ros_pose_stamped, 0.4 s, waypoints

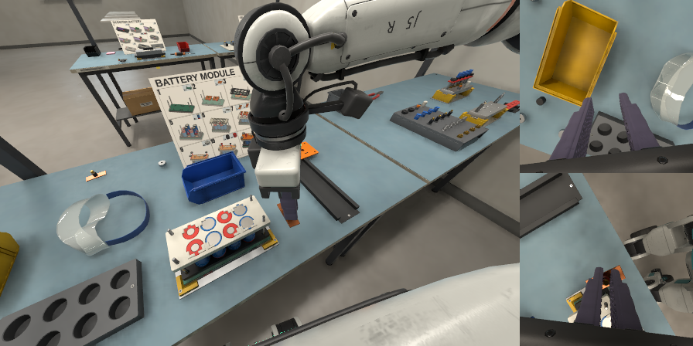R 309 -133 138, -9 -18 -98, -89 45 -1, 11. L 379 439 148, 0 0 -100, 70 -71 0, 38. Base. Camera 148 -23 426, 68 -20 -71, -28 -96 0
right_pose: {position: {x: 0.3086, y: -0.1325, z: 0.1384}, orientation: {x: 0.521, y: -0.847, z: 0.055, w: 0.085}}
right_gripper: {position: 0.0107}
left_pose: {position: {x: 0.3795, y: 0.4393, z: 0.1476}, orientation: {x: -0.925, y: -0.381, z: 0.000, w: 0.000}}
left_gripper: {position: 0.0382}
base: {forward: 0.0000, left: 0.0000, turn_left: 0.000}

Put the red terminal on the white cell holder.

right_pose: {position: {x: 0.3174, y: -0.0365, z: 0.1574}, orientation: {x: 0.516, y: -0.850, z: 0.053, w: 0.089}}
right_gripper: {position: 0.0002}
left_pose: {position: {x: 0.3795, y: 0.4395, z: 0.1473}, orientation: {x: -0.924, y: -0.382, z: -0.002, w: -0.002}}
base: {forward: -0.0001, left: 0.0001, turn_left: 0.000}
